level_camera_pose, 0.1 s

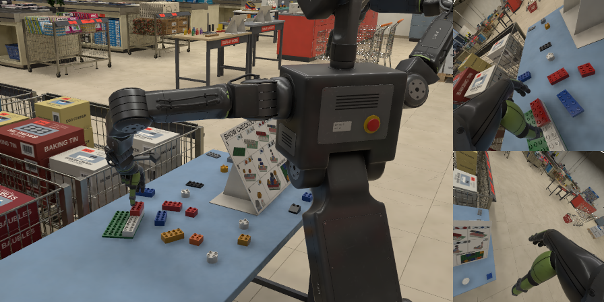R 406 253 1690, 0 100 0, -29 0 96, 96, tips 15 -12 123, 21 106 124, 4 106 125, -13 107 122, -28 104 102. L -278 662 1348, 1 100 0, -6 0 -100, 81, tips 15 2 124, 24 -94 125, 6 -94 125, -10 -41 62, -22 -39 55. Base. Camera 748, 1 35 94, 100 -2 0
R602563672500600500471500596096t500500500i500500500m500500500r500500500l500500500 L431666587501600500494500400081t500500500i500500500m500500500r500500500l500500500 B500500500

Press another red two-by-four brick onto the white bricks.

R601563672 L431665587501600500494500400079t500499500r500501503l500501505
